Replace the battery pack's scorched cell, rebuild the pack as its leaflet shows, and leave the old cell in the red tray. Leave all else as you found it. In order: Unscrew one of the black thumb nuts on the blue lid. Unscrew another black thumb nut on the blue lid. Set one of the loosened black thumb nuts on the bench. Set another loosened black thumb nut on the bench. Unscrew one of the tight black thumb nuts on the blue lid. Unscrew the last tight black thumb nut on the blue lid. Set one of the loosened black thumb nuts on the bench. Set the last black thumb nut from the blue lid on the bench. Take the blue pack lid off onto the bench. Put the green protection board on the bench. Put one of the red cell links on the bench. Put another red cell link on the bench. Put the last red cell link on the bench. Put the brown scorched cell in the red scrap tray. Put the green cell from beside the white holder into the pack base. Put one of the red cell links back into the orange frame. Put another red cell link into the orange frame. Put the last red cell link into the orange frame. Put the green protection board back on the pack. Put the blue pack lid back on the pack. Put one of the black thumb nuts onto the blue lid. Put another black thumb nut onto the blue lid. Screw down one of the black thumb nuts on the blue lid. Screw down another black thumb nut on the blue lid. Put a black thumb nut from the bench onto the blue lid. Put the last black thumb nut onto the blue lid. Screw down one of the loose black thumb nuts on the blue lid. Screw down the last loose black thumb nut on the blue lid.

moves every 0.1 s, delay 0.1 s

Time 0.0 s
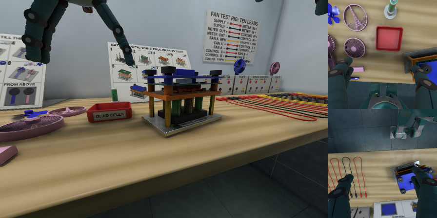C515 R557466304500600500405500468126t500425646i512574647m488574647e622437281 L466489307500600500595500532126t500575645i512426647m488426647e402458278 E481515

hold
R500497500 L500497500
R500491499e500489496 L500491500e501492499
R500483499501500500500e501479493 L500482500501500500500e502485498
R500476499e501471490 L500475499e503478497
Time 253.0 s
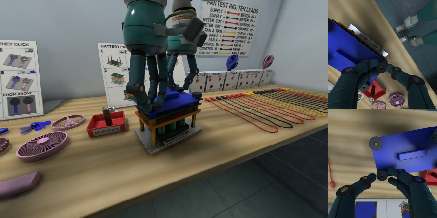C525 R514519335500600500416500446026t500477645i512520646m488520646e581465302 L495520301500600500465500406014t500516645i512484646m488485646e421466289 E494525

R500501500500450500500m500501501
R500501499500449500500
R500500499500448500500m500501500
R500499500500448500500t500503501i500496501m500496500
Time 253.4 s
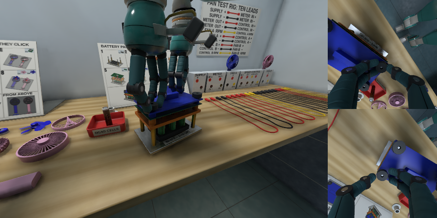C525 R514519334500600500476500403027t500477645i512521646m488522647e581466302 L495520301500600500465500406014t500516645i512484646m488485646e421466289 E494525

R500499500500448500500t500504500i500495500m500494499
R500500500500451500500t500504500i500495500m500495500
R500500500500469500500t500505500i500495500m500495500
Rt500502500i500499500
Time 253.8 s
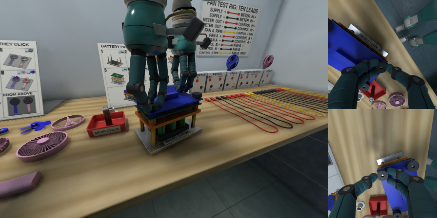C525 R514519334500600500539500408019t500481646i512518647m488516647e581465302 L495520301500600500465500406014t500516645i512484646m488485646e421466289 E494525

Rt500503498i500496498m500498499
R500500500500500500500t500506497i500493497m500497498
Rt500508497m500496498
Ri500493498
R500500500500503500500t500509497i500492497m500495498
R500500500500515500500t500510496i500490497m500494498
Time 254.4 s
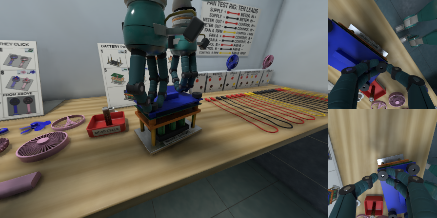C525 R514519334500600500540500408016t500482645i512517646m488515646e581465302 L495519301500600500465500406014t500516645i512484646m488485646e421466289 E494525

R500500499500527500500t500511496m500493498
R499500500500533500500
R499500500500533500500t500513495i500489496m500492497
R499500500500526500500t500515495i500488496m500491497 Lt500488496
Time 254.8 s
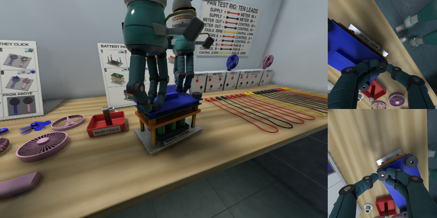C525 R514519334500600500502500400016t500482645i512516647m488514646e581466302 L495520301500600500465500406014t500516645i512484646m488485646e421466289 E494525

R500500500500499500500t500516493i500487495m500490496 L500500500
Rm500491497
Ri500486495m500492497
hold
